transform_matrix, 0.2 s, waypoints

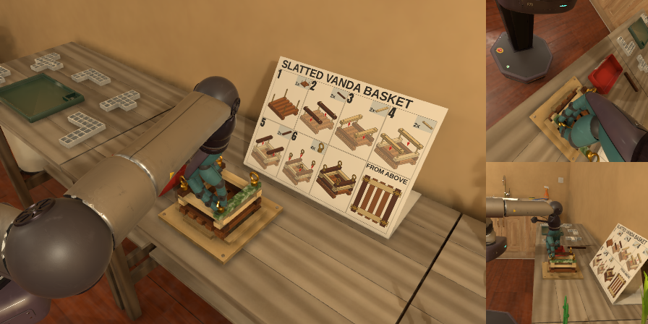R 488 -105 115, 25 -38 -89, -37 81 -45, 3, tips 15 37 123, 24 55 126, 6 56 123, -10 42 56, -22 42 51. Base. Camera 189 -617 672, 46 65 -61, 81 -58 -1
matrix: -0.892 -0.374 0.254 0.488 -0.448 0.809 -0.381 -0.105 -0.063 -0.454 -0.889 0.115; gripper: 0.003; thumb: 0.015 0.037 0.123; index: 0.024 0.055 0.126; middle: 0.006 0.056 0.123; ring: -0.010 0.042 0.056; little: -0.022 0.042 0.051
base: 0.000 0.000 0.000

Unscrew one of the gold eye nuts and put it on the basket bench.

matrix: -0.253 -0.853 0.456 0.487 -0.966 0.248 -0.072 -0.107 -0.052 -0.458 -0.887 0.115; gripper: 0.000; thumb: 0.016 0.051 0.119; index: 0.022 0.044 0.122; middle: 0.005 0.054 0.122; little: -0.021 0.041 0.052
